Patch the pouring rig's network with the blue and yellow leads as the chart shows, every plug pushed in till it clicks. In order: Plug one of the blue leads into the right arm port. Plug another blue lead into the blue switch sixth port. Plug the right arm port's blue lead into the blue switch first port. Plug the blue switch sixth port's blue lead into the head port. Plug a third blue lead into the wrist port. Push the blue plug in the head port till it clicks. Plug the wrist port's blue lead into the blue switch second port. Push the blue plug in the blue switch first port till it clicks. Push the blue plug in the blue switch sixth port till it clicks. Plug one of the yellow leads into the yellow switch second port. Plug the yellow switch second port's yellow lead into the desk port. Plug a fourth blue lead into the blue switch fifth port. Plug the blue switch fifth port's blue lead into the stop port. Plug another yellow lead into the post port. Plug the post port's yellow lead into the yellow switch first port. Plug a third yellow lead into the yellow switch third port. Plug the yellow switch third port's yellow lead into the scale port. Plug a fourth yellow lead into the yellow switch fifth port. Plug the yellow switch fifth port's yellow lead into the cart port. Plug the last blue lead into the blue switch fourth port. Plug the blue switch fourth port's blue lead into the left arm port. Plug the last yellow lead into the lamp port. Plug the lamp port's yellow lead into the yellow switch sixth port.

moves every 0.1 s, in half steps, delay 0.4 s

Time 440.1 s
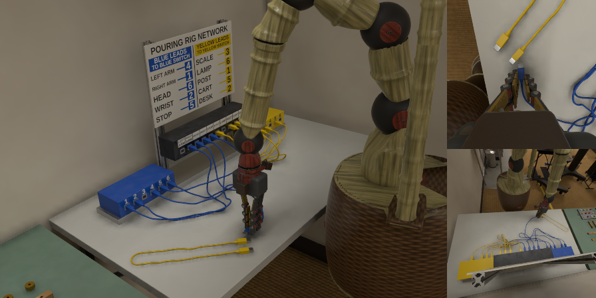C526 R509702545500600500423500564014e544536543

R483454538500536500500
R482458539501538499500
R482462539501538499500
R482466539500538500500
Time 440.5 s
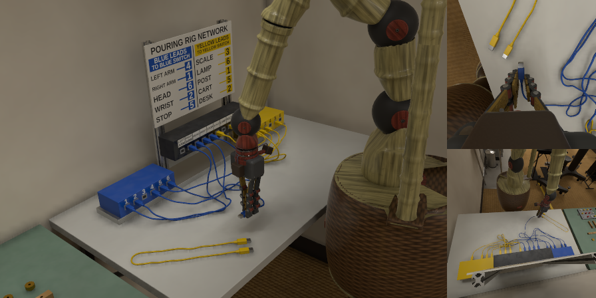C526 R507691551500600499436500577014e552528546

R481466541501538501500
R482466542500538500500
R482466542501536499500
R482470542500536500500
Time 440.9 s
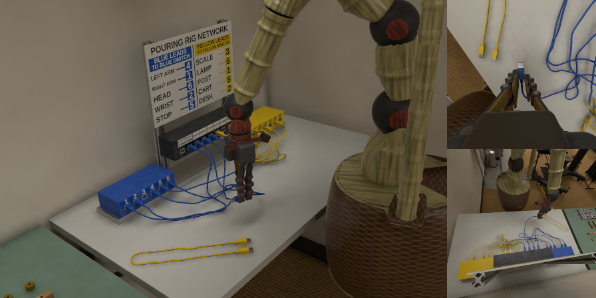C526 R503683559500600499458501591014e556525548

R480472543501538501500
R479476545501538501500
R478478546501538499500
R478484546501538499500
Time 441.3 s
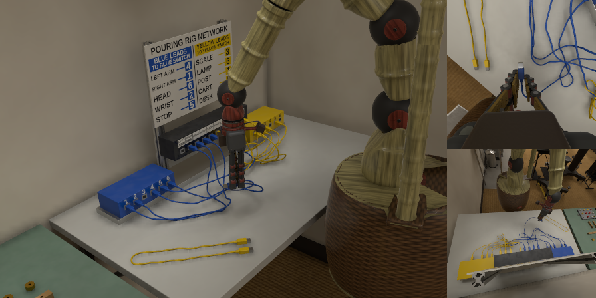C526 R498677568500600499483501599014e558523551

R473486550500538500500
R473492550500538500500
R470494550501536501500
R469498549501536501500
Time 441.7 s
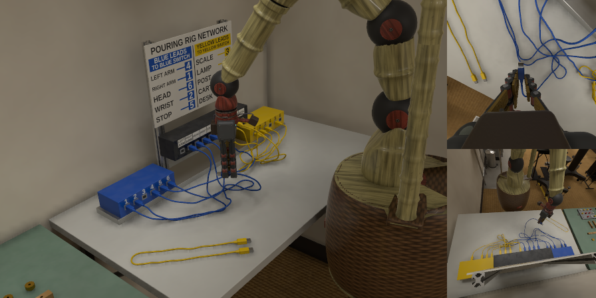C526 R493673577500600500511500599014e558523555

R466496549501536501500
R465498550501536501500
R462498550501532501500
R459498550501524501500
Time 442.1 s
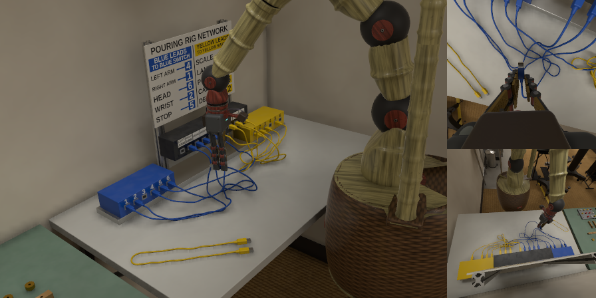C526 R487672587500600500536500593014e554525559

R461500549500516500500
R456502547500512500500
R456504544501510501500
R454502544501506501500
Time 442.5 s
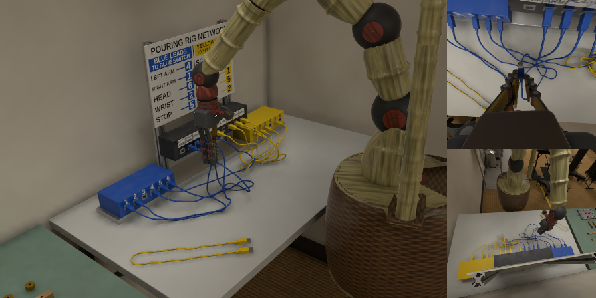C526 R479672597500600500557500582014e549529565

R456498541
R464496534501502501500
R475498523
R488498511
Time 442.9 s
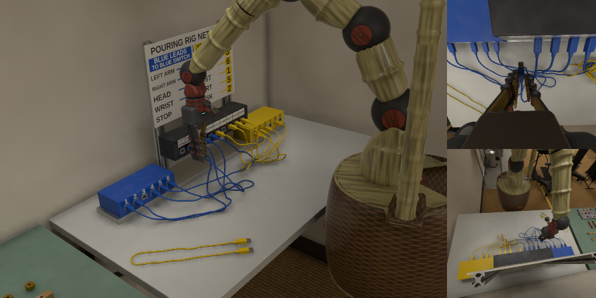C526 R469673606500600500564500577014e543535570

hold
hold
R503496500
hold
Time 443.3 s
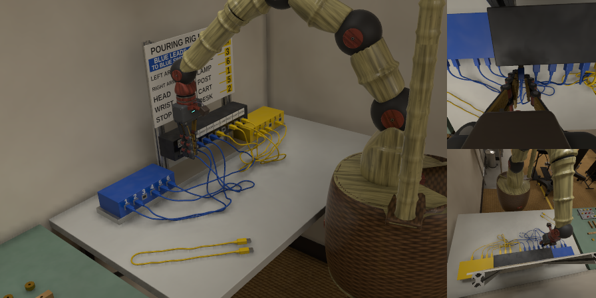C526 R462673612500600500565500576014e538540574

hold
hold
hold
hold
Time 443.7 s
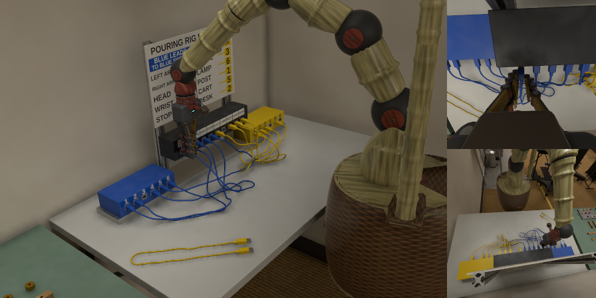C526 R462673612500600501565500576014e537540574

R501496499
R500496500
R499496501
R499496501
R498496504
R498496504
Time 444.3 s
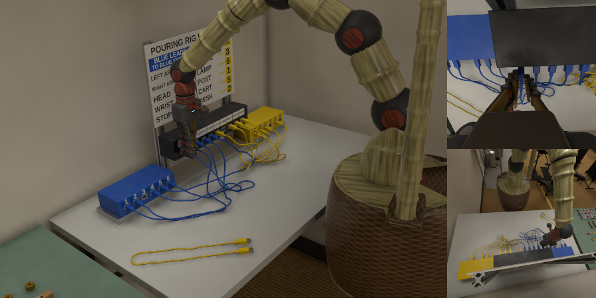C526 R462673612500600501565500576014e537540574

R497498506
R496498504
R496498504
R494498506
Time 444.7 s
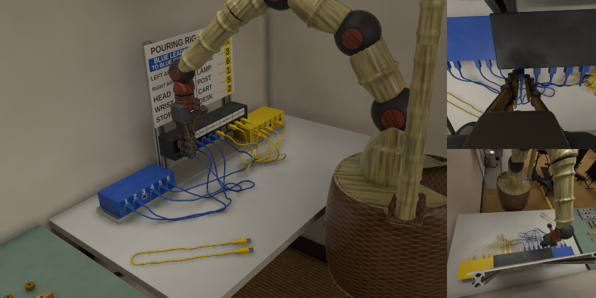C526 R461673613500600501565500576014e537541574

hold
R497498506
hold
hold
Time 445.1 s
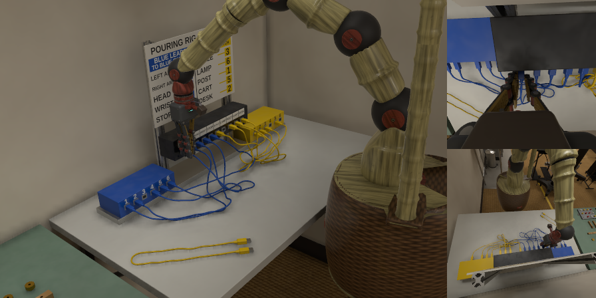C526 R460673614500600501565500576014e536541574

hold
R496498504
R494498506
R491498508
R488498511501498504500
R487498512
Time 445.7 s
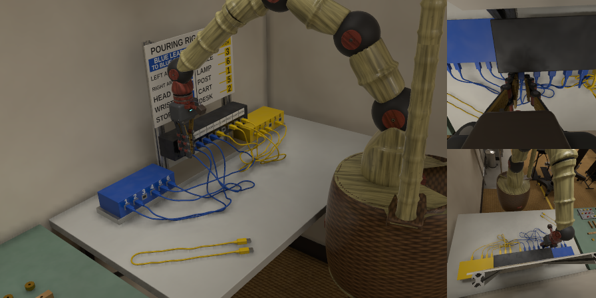C526 R460673614500600500565500576014e536542575

R487498512501500504500
R485498514
R484498515504500504500
Re493496504
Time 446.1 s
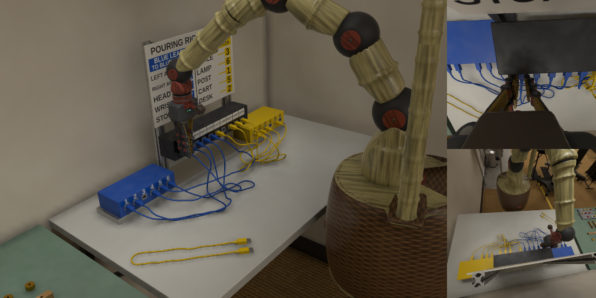C526 R459673615500600500565500576014e535543575

hold
hold
hold
R490496510503500506500
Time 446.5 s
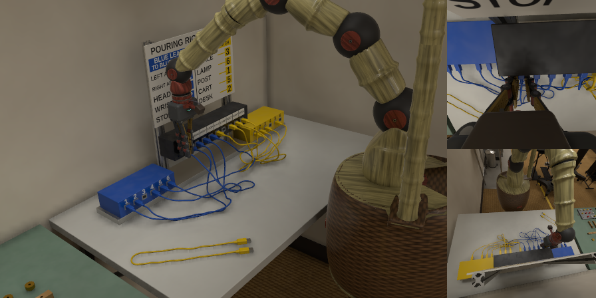C526 R459673615501600500565500576014e534544576

R496496504
R501494501501500504500
R506494497500500503500
R507494496
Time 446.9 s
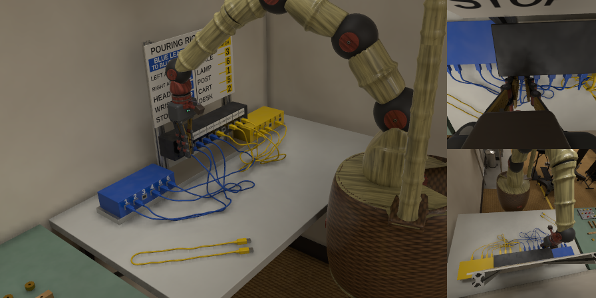C526 R459673615501600500565499576014e534544576

hold
hold
R504494499
R501494501500500500515
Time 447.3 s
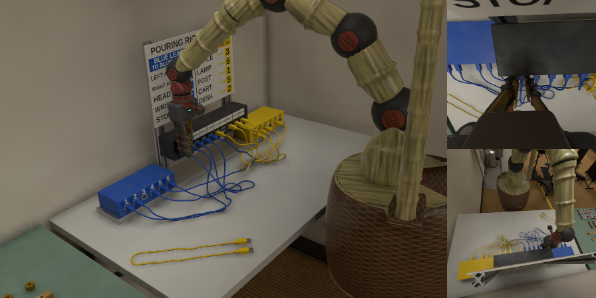C526 R459673615500600500565500576014e535542576

R501494501500500500507
hold
hold
hold
